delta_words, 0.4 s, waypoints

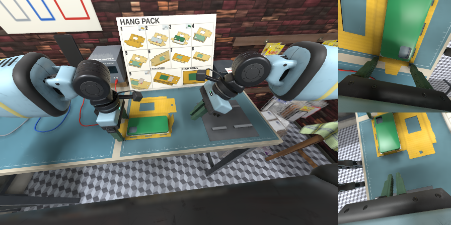R 92 331 248, -50 87 -4, -8 0 100, 9. L -176 368 221, 0 100 0, 9 0 -100, 88. Base. Head -6 52. Camera 385, 0 79 62, 100 0 0

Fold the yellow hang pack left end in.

R right 0 tipaway 0 open 1 L left 1 down 6 away 3 tipaway 0 close 1 B500500500
